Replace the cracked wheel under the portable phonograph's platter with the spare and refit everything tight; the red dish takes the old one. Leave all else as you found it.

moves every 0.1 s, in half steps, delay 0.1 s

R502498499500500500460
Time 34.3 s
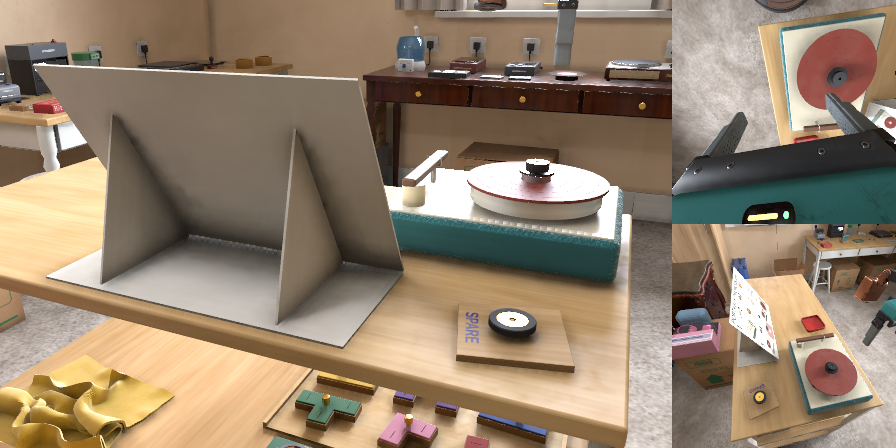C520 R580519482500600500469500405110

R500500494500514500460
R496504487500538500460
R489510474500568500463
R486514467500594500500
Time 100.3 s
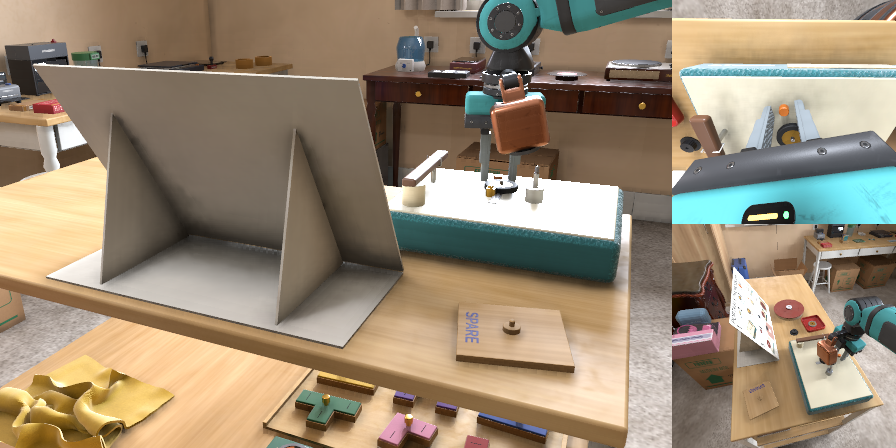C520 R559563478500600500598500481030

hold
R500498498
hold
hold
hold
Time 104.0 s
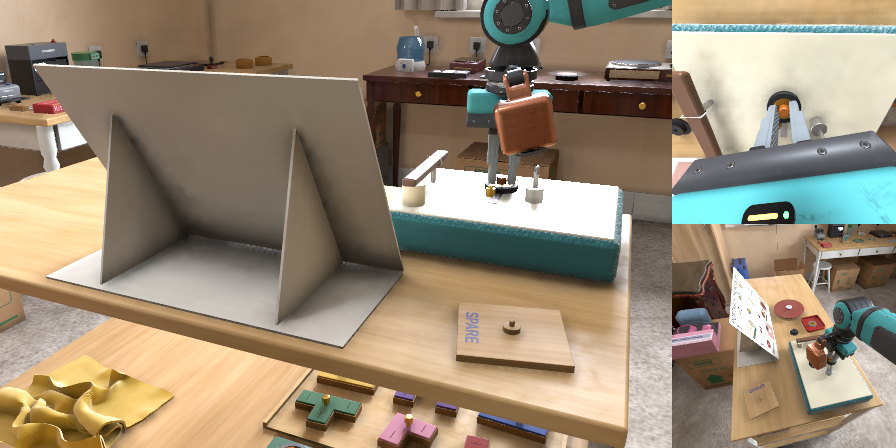C520 R558560466500600500598500481030

hold
hold
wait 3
R502492500
R502486500
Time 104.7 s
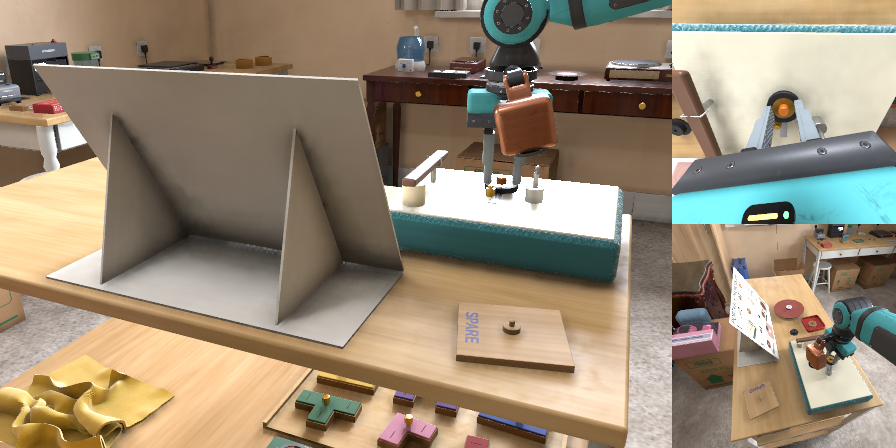C520 R558560466500600500598500481029

R502478500
R498472500500500500526
R486454503
R467440508500502500500
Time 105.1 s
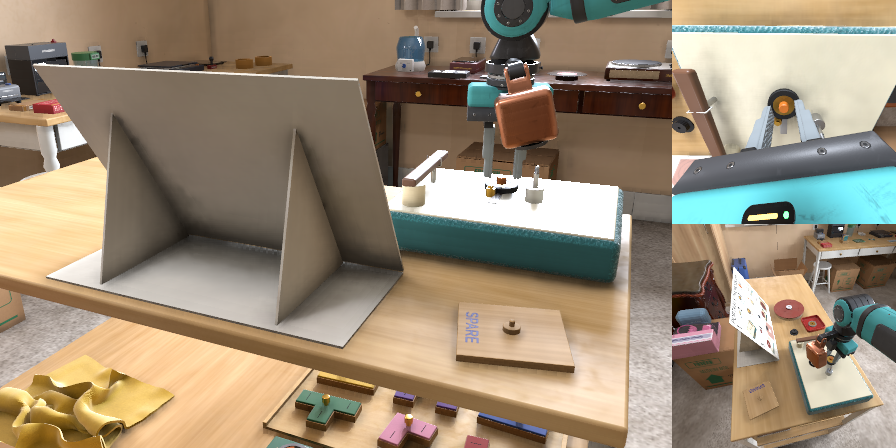C520 R558557466500600501598500481040

R434436517500506500500
R407448522500508500500
R383466528500510500500
R376480532500510500500
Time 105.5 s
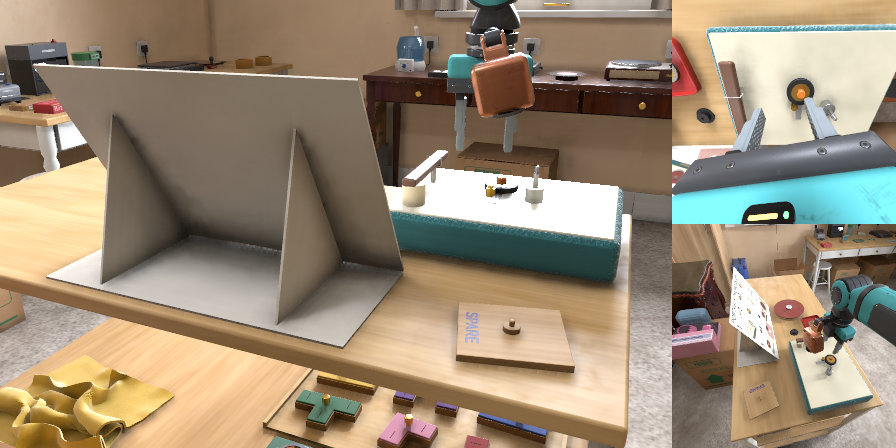C520 R548548468500600500598500478055

R374490532500510500500
R374498532500510502500
R374504532501510502500
R374508532501510502500
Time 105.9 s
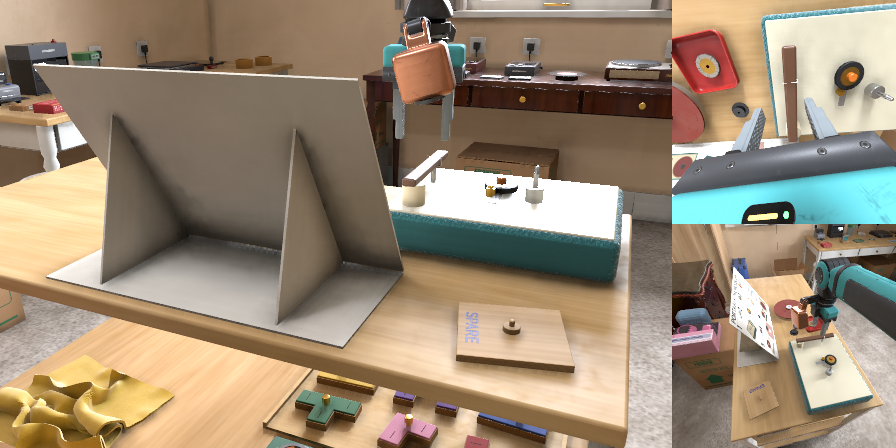C520 R526545474501600500596499473055

R374514532500512500500
R374516532500510500500
R376520532501510502500
R375522530501510502500
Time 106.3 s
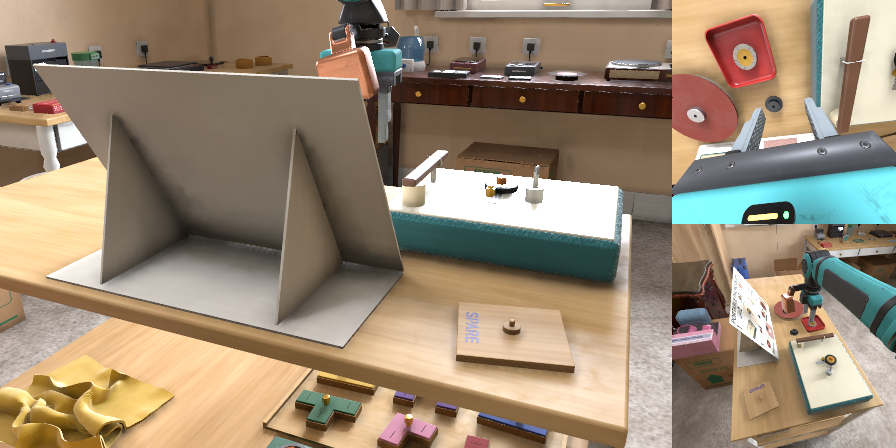C520 R504547480501600500594499466055

R376524529501510502500
R376528529501510502500
R379532531501510502500
R380534530501510502500
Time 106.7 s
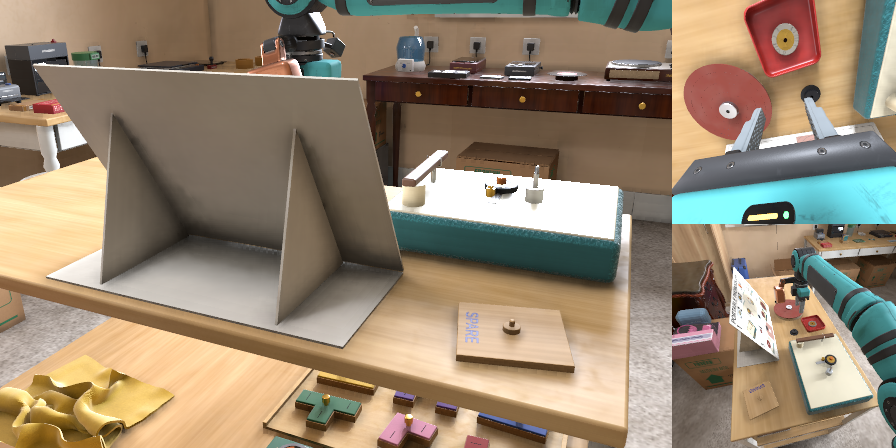C520 R482551485501600500592499461055

R384538530500510500500
R391544527500510500500
R413546522500508500500
R440540515
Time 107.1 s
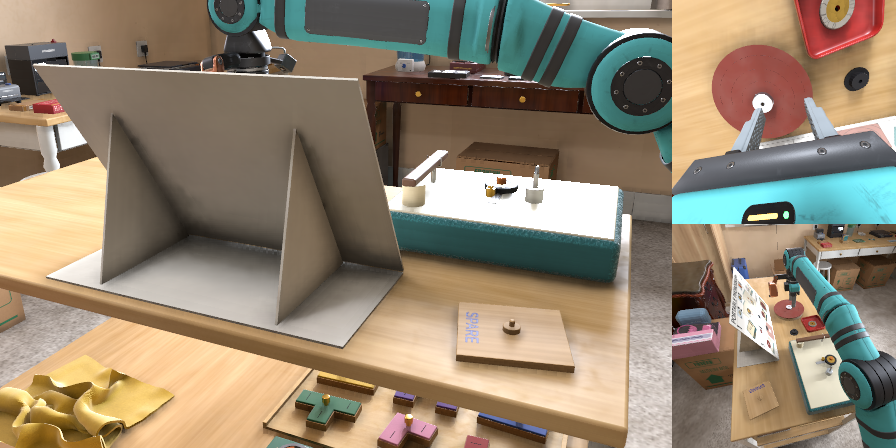C520 R462558490501600500589499455055

R471524509501502502500
hold
hold
hold
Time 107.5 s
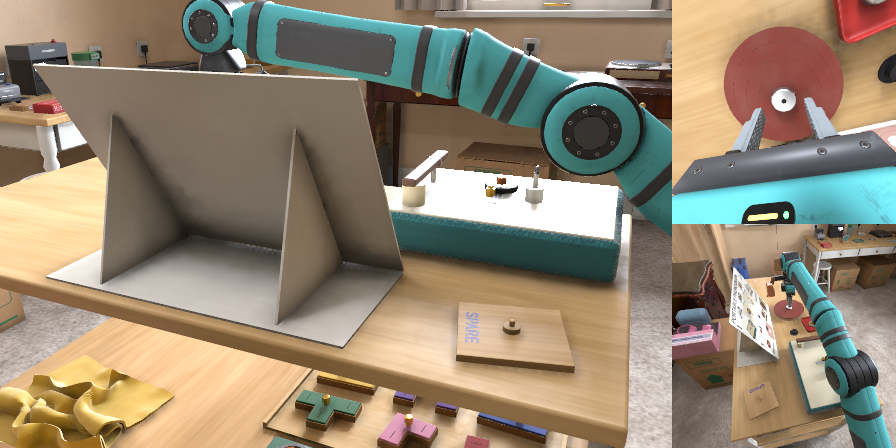C520 R453564492500600500588500453055

R502508499
R503518501
R503526501
R503528501
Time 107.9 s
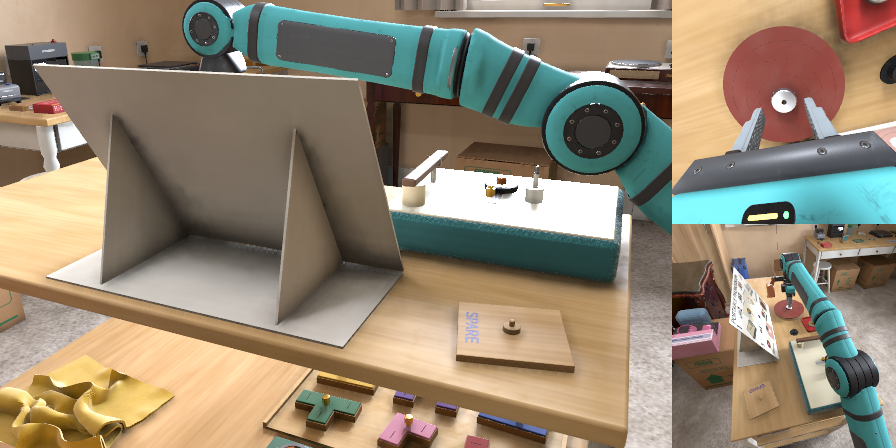C520 R453565492500600500588500453055

R502528499
R502524499
R502516499
R502508499
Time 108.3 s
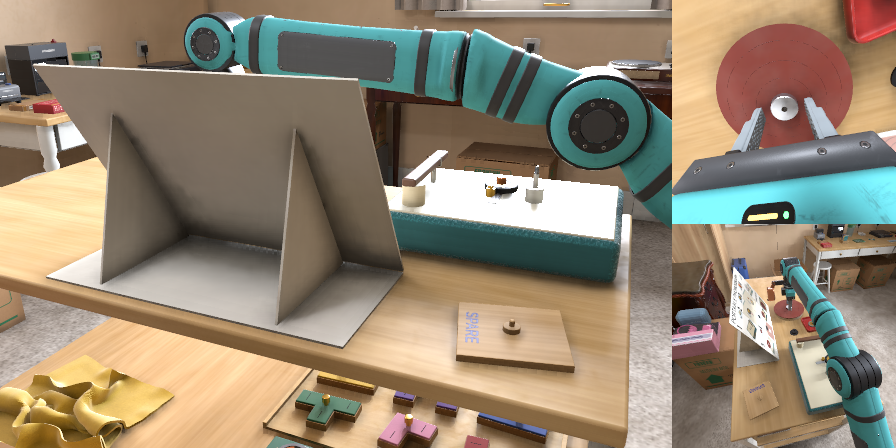C520 R453570493500600500588500453055

hold
hold
hold
R502496499500500500460
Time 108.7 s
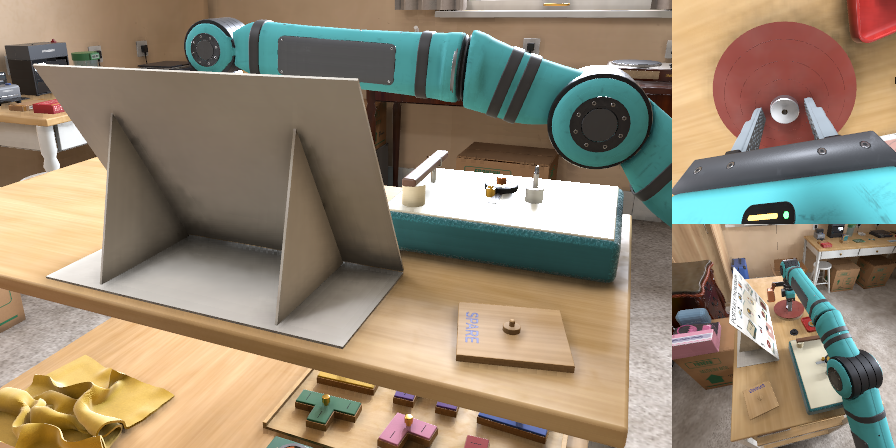C520 R453572493500600500588500453055

R502498499500500500460
R502498499500500500460
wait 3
R503486501
R504472500
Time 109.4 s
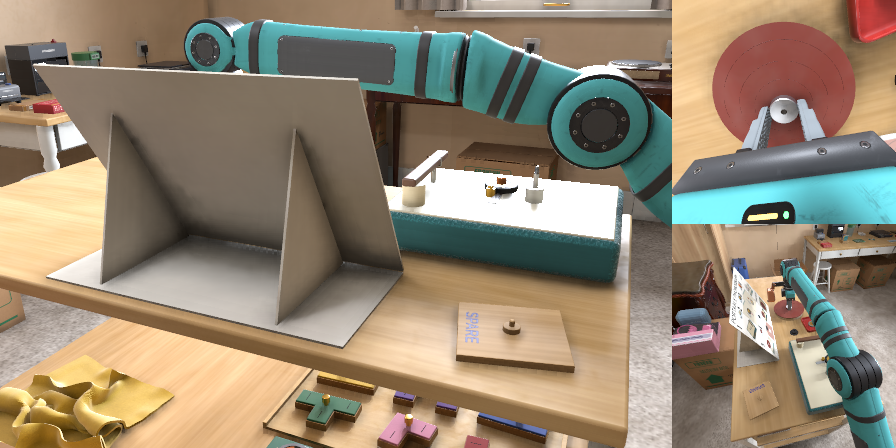C520 R453572493500600500588500453037

R513444495
R527418490
R551400482
R574400474
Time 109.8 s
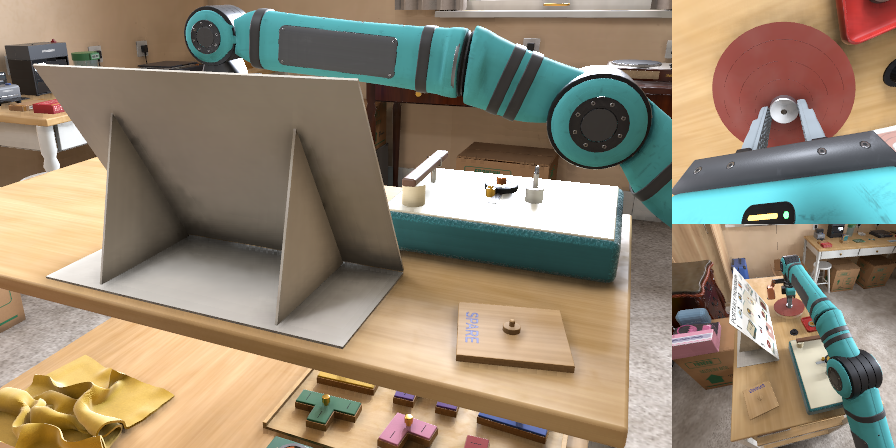C520 R455563492500600500588500453037

R597410466
R611422461
R617438460
R621446458
